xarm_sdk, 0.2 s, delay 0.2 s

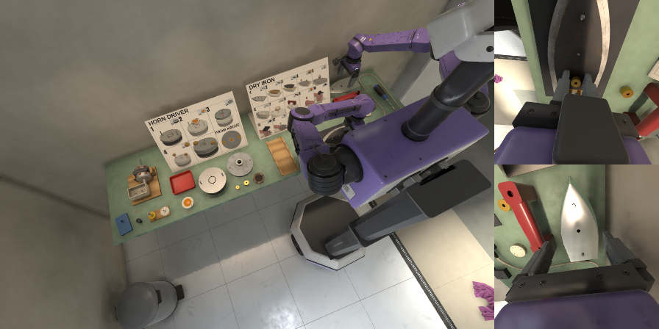R 591 -297 100, 0 0 -100, 100 -7 0, 94. L 329 -158 36, 0 0 -100, 99 -17 0, 27. Base. Camera -103 511 1108, 42 -11 -90, -42 -90 -9
right.set_servo_cartesian([591.1, -296.8, 100.0, 180.0, 0.0, 85.9])
right.set_gripper_position(850)
left.set_servo_cartesian([329.3, -157.6, 36.2, -179.9, 0.0, 80.3])
left.set_gripper_position(248)
base.move(0.0, 0.0, 0.0)

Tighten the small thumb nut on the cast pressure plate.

right.set_servo_cartesian([591.1, -296.7, 100.0, 179.9, 0.0, 85.9])
left.set_servo_cartesian([328.6, -160.4, 36.6, -180.1, 0.0, 127.0])
